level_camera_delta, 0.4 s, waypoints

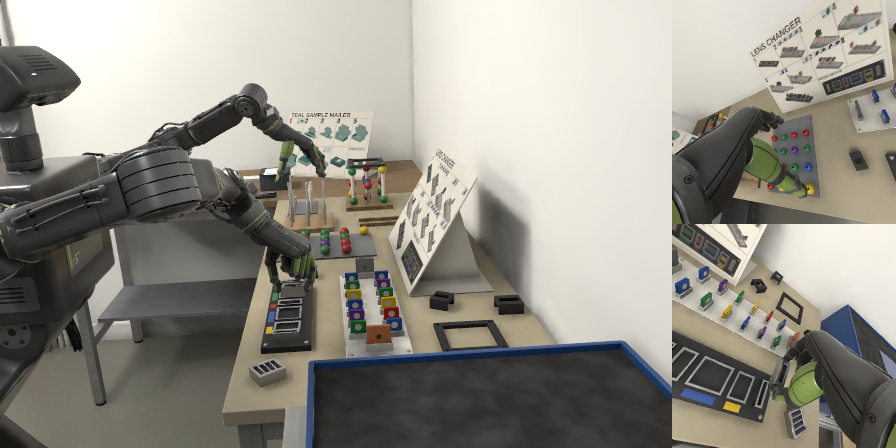R -107 438 1053, 0 100 0, 100 0 -8, 24, tips 15 19 124, 14 72 125, 7 45 63, -10 43 56, -22 42 51. L -108 317 1472, 0 100 0, -91 0 -41, 96, tips 15 12 123, 21 -106 124, 4 -106 125, -13 -107 122, -28 -104 102. Base. Camera 558, -2 29 96, 100 6 0

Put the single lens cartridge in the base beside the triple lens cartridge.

R477528636500489500485t502522495i503478494m500500500r500500500l501500500 L500500500 B500500500
